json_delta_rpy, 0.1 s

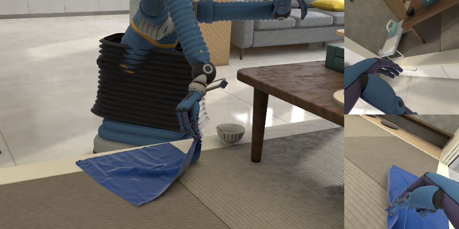R 540 -943 120, 29 -22 -93, -56 -83 2, 0, tips 16 28 144, 16 42 143, 6 35 76, -9 36 58. L 703 -27 426, 0 0 -100, -100 0 0, 116, tips 15 27 139, 23 -111 142, 6 -111 142, -10 -112 137. Camera 995 -2519 749, -31 90 -32, 94 33 2

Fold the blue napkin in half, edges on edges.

{"right": {"position": {"x": -4.5, "y": 4.6, "z": -0.1}, "rotation": {"roll": -1.2, "pitch": -0.8, "yaw": -0.2}}, "left": {"position": {"x": 0.0, "y": 0.1, "z": 0.0}}}
